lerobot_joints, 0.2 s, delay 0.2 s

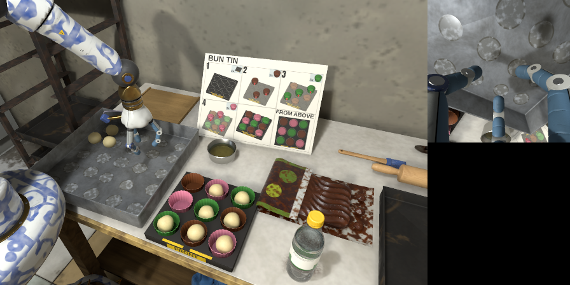R joints -13 37 -33 113 31 39 -44, 476 -107 89, 1 -1 -100, 100 8 1, 53, tips 0 -35 147, 31 17 147, -30 17 146. Torso joints 557. Base. Camera -77 -647 706, 68 35 -64, 44 -90 -3
{"j1.pos": -12.7, "j2.pos": 36.6, "j3.pos": -33.5, "j4.pos": 112.6, "j5.pos": 30.8, "j6.pos": 39.1, "j7.pos": -44.4, "grip.pos": 38, "thumb_x.pos": 0.0, "thumb_y.pos": -34.6, "thumb_z.pos": 146.6, "index_x.pos": 30.5, "index_y.pos": 17.5, "index_z.pos": 146.7, "middle_x.pos": -29.8, "middle_y.pos": 17.3, "middle_z.pos": 146.5, "t1.pos": 556.7, "forward.pos": 0.0, "left.pos": 0.0, "turn_left.pos": 0.0}

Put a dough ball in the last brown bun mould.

{"j1.pos": -26.9, "j2.pos": 36.7, "j3.pos": -33.9, "j4.pos": 112.8, "j5.pos": 31.3, "j6.pos": 39.4, "j7.pos": -31.1, "grip.pos": 38, "thumb_x.pos": 0.0, "thumb_y.pos": -34.5, "thumb_z.pos": 146.6, "index_x.pos": 30.1, "index_y.pos": 17.2, "index_z.pos": 146.6, "middle_x.pos": -29.8, "middle_y.pos": 17.1, "middle_z.pos": 146.4, "t1.pos": 556.3, "forward.pos": 0.0, "left.pos": 0.1, "turn_left.pos": 0.0}
